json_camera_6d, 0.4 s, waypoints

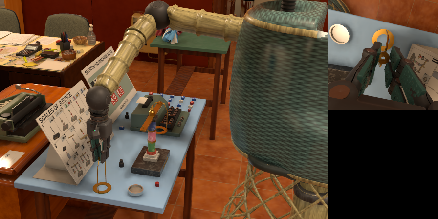R -235 169 1631, -2 91 42, -95 -15 28, 18. Base. Camera 997, 3 -91 -42
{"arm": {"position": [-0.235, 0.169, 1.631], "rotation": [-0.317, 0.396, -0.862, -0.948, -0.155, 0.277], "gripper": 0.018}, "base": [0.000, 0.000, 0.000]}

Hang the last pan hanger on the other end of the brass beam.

{"arm": {"position": [-0.227, 0.138, 1.613], "rotation": [-0.440, 0.371, -0.818, -0.898, -0.206, 0.390], "gripper": 0.009}, "base": [0.000, 0.000, 0.000]}
